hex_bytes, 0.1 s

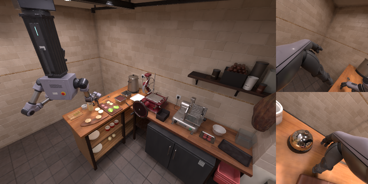R -704 1227 1697, 0 100 0, -67 0 74, 84, tips 15 -3 124, 25 96 126, 5 96 125, -15 97 122, -38 95 106. L -1068 898 1504, 72 41 55, 47 30 -83, 96, tips 15 12 123, 26 -105 124, 5 -106 125, -16 -106 122, -40 -102 103. Base. Camera 2211, 1 50 86, 100 -3 0

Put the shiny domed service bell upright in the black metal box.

80B8187CD7FF801771200800800800800800800800800800800800800800800800800800800800800800000800800800800800800800800800800800800800800800800800800
